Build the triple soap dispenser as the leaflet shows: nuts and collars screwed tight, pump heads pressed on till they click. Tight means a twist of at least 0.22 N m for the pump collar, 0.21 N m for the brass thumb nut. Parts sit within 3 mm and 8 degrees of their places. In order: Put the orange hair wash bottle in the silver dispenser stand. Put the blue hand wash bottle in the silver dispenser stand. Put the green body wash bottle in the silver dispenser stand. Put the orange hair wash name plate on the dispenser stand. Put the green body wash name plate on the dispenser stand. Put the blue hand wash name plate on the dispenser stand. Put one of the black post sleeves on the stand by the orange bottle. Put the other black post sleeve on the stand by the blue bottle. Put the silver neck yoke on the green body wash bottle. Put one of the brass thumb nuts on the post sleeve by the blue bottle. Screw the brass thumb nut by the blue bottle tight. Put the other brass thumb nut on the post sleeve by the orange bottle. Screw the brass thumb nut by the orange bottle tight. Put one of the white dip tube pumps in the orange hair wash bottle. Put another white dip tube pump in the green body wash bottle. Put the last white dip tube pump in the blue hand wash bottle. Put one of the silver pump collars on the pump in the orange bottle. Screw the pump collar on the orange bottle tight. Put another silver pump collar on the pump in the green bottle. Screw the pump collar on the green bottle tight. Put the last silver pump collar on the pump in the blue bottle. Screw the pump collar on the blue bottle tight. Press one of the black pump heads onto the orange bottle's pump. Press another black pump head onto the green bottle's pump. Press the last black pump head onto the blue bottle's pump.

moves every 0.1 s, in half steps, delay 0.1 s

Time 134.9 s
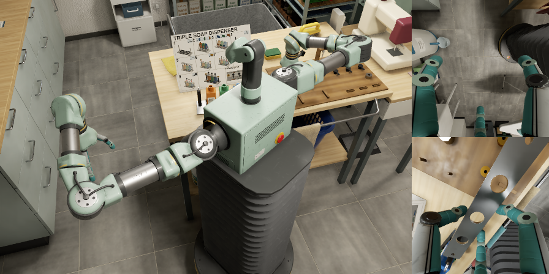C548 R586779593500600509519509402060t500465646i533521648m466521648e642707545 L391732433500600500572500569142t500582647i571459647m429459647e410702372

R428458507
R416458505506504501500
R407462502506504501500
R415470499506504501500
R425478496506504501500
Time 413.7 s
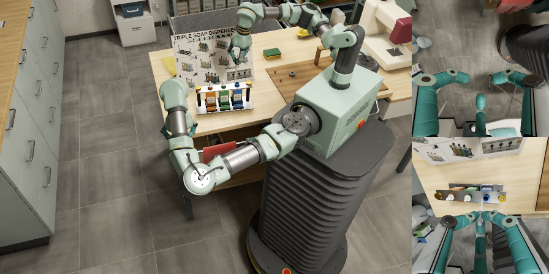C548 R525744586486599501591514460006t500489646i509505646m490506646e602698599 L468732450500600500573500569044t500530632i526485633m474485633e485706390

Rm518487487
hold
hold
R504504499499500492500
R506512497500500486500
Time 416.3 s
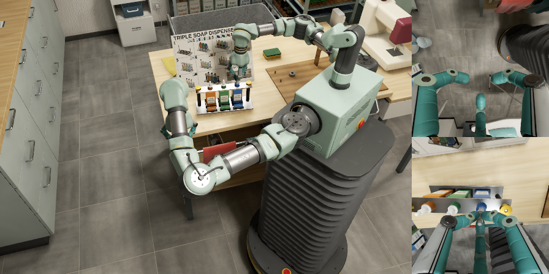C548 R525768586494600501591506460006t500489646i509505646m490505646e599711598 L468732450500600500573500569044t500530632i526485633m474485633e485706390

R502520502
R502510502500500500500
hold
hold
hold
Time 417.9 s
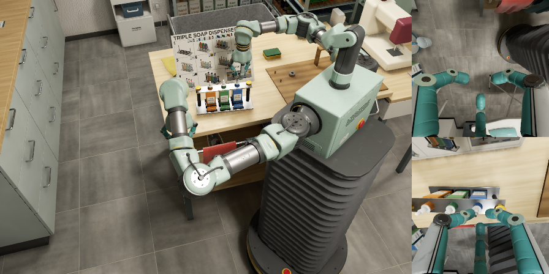C548 R529765588494600501591506460024t500480646i517509646m483510647e601709599 L468732450500600500573500569044t500530632i526485633m474485633e485706390

R559512537
R559516533500498498500
R563518532
R576522543500496498500
R590528555500496498500e583524520
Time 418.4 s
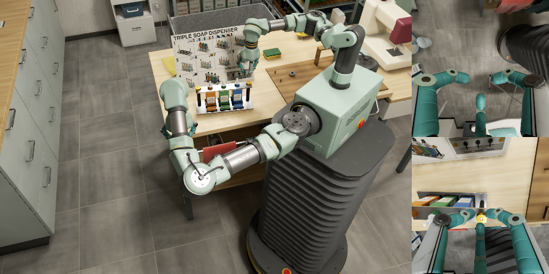C548 R540768595495600501592505461024t500480646i518510646m483510647e612710603 L468732450500600500573500569044t500530632i526485633m474485633e485706390

R605534565500496498500
R614540568500496498500
R616542572500496498500
R616546574500496498500
R615548576499496496500
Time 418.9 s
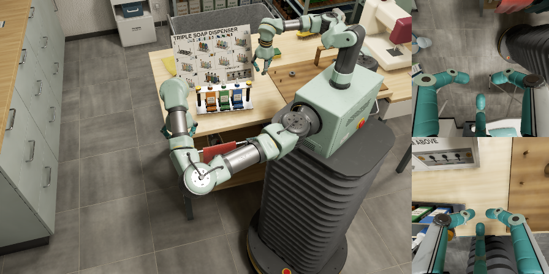C548 R560775608496600501593504464024t500480646i518510646m483510647e631714607 L468732450500600500573500569044t500530632i526485633m474485633e485706390

R613552576
R613552576499496496500
R612552574500496498500
R614548572500496498500
R616548570500496498500
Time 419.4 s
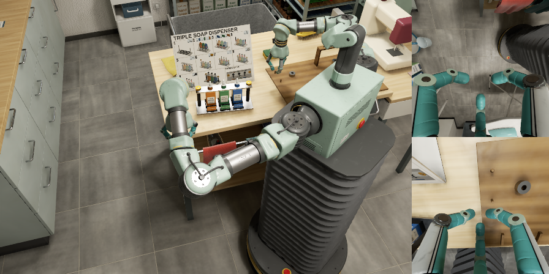C548 R581786623498600500594502466024t500480646i518510646m483510647e649717607 L468732450500600500573500569044t500530632i526485633m474485633e485706390

R614546568500496498500
R609546565502496498500
R590540555502496498500
R568534540
R540520525
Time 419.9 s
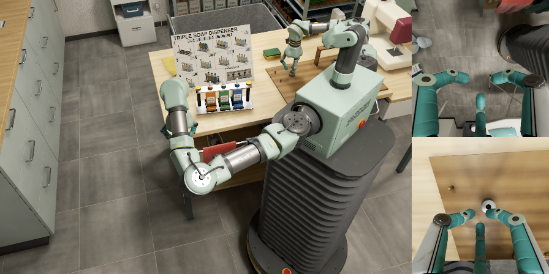C548 R602795636500600500595500469024t500480646i518510646m483510647e663720604 L468732450500600500573500569044t500530632i526485633m474485633e485706390

hold
hold
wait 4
R499498496
hold
hold
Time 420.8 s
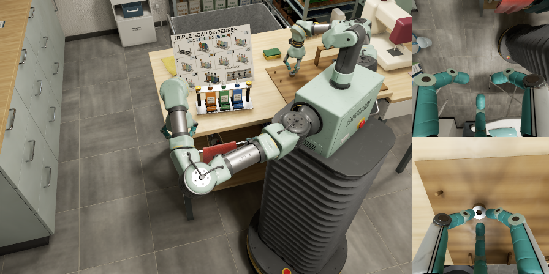C548 R605797638500600500595500469024t500480646i518510646m483510647e665721603 L468732450500600500573500569044t500530632i526485633m474485633e485706390

hold
hold
R500514498t500495500i504503500m496503500
R498528496t500488500i510506500m490506500
R499540496m490506500
R500540498
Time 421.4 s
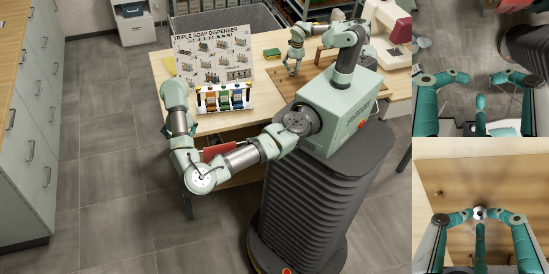C548 R605799638500600500595500469032t500475646i521512646m480512647e664722603 L468732450500600500573500569044t500530632i526485633m474485633e485706390

R502530500
hold
hold
hold
hold
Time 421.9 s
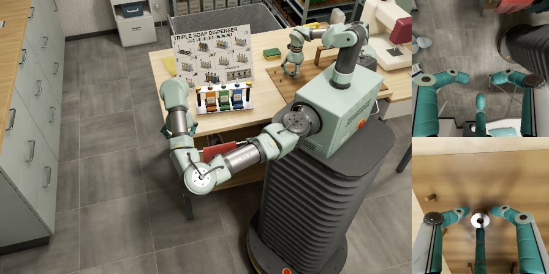C548 R605805638500600500595500469048t500468646i527516646m472516647e663724603 L468732450500600500573500569044t500530632i526485633m474485633e485706390

Rt500504500i497498500m504498500
R502496498500498500500t500511500i490494500m511494500
Rt500511500
R502496498500500500500t500506500i495497500m504497500
Rt500505498i493496497m507496497
R502496498500500500500t500511495i485491492m516491492
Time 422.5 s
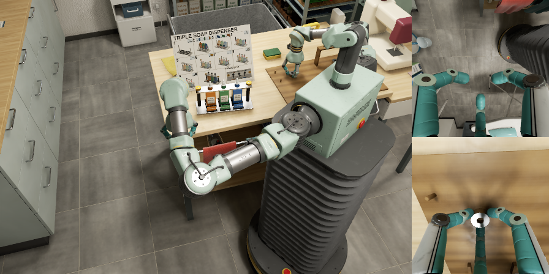C548 R605804638500600500595500470030t500477647i520512647m480512647e663724603 L468732450500600500573500569044t500530632i526485633m474485633e485706390

R502486498t500518491i477487486m524486485
R502474498500500500500
R502464498
R504464498
R504472498
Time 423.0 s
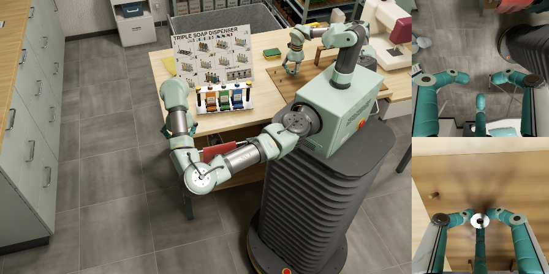C548 R605802637500600500595500470026t500479646i519510645m482511646e664723603 L468732450500600500573500569044t500530632i526485633m474485633e485706390

hold
hold
hold
hold
B501499500
B507494500
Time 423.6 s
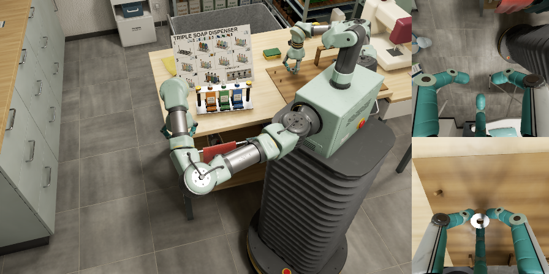C548 R605799637500600500595500470026t500479646i519510645m482511646e664722603 L468732450500600500573500569044t500530632i526485633m474485633e485706390

B516485500
B522478500
B521479500
B512488500
hold
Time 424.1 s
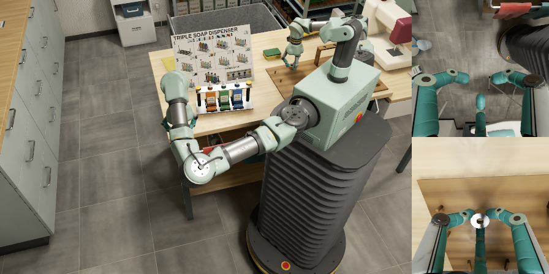C548 R605800651500600499595500470026t500479646i519510645m482511646e664722616 L468732464500600499573500569044t500530632i526485633m474485633e484706403

hold
Ri478490488
hold
hold
hold
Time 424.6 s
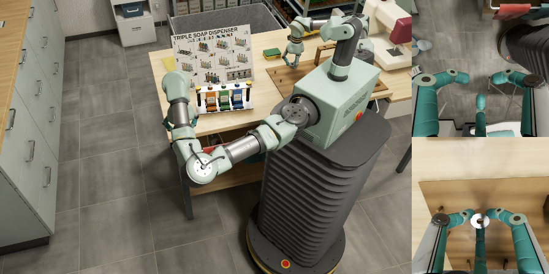C548 R605797647500600501595500470026t500479646i518510645m482511646e665722615 L468732459500600501572499569044t500530632i526485633m474485633e485706401

hold
hold
hold
hold
hold
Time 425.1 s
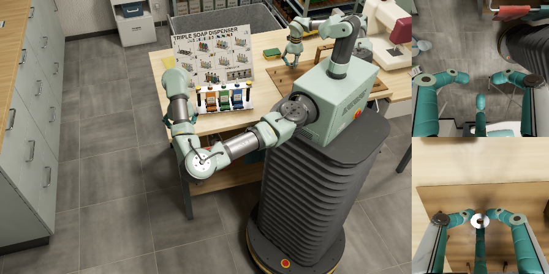C548 R605799650500600500595500470026t500479646i518510645m481511646e665722615 L468732462500600500573500569044t500530632i526485633m474485633e485706402

hold
hold
hold
hold
R482488484500486500500
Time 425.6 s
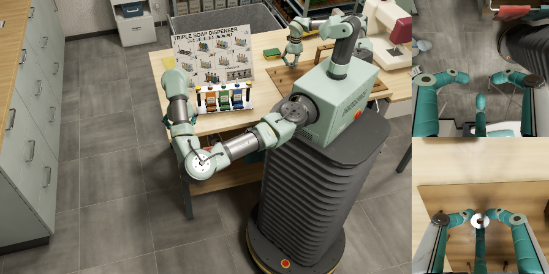C548 R605799649500600500595500470026t500479646i518510645m481511646e664722615 L468732462500600500573500569044t500530632i526485633m474485633e485706402

R456480469500472500500
R421470452500452500500
R398464441500438500500
R384460432500428500500
R382458426500424500500 L502498498
